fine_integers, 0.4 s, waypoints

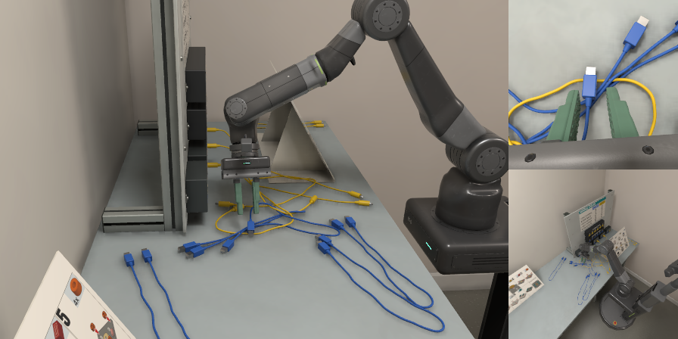R 626 51 54, -4 43 -90, 100 8 0, 26. Base. Camera 713 1088 613, -9 -91 -40, -100 9 2
62573,5081,5405,-18818,-20413,-4272,2647,0,0,0

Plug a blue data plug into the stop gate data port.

62069,6462,3128,-21470,-20868,-2108,2647,8,-4,5
